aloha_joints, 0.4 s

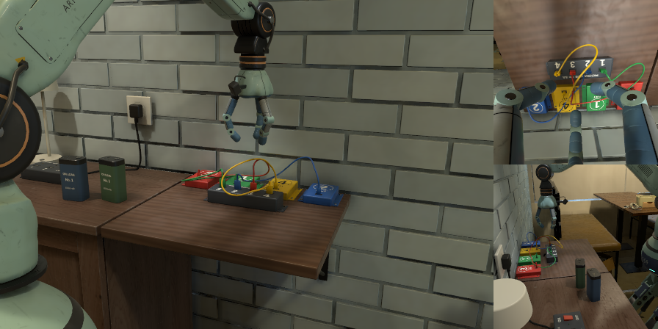R joints 21 30 77 4 64 -72, 523 -201 968, 1 1 -100, 66 75 1, 53, tips 0 -40 147, 28 16 147, -27 16 147. Torso joints 229. Base. Camera -418 -411 1159, 94 22 -26, 23 -97 1
[0.369, 0.523, 1.347, 0.076, 1.111, -1.250, 0.37, 0.000, -0.040, 0.147, 0.028, 0.016, 0.147, -0.027, 0.016, 0.147, 0.229, 0.000, 0.000, 0.000]

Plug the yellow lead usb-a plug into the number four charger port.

[0.340, 0.522, 1.371, 0.070, 1.082, -0.938, 0.16, 0.000, -0.021, 0.147, 0.017, 0.010, 0.147, -0.017, 0.010, 0.147, 0.229, 0.000, 0.000, 0.000]
